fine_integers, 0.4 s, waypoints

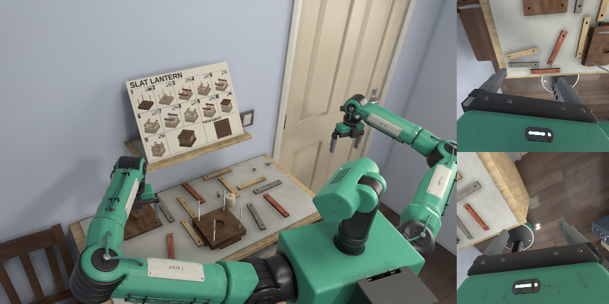R 613 -388 262, 0 0 -100, 0 -100 0, 110. L 451 506 253, 0 0 -100, 0 -100 0, 110. Base. Camera -442 533 1139, 76 -28 -58, -32 -95 4
61349,-38778,26196,-31412,1,53,11000,45104,50648,25317,-31416,-23,61,11000,0,0,0

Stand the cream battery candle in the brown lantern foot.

61173,-38690,26351,-31421,11,39,11000,44958,50753,25362,-31417,-15,38,11000,5646,5487,1919
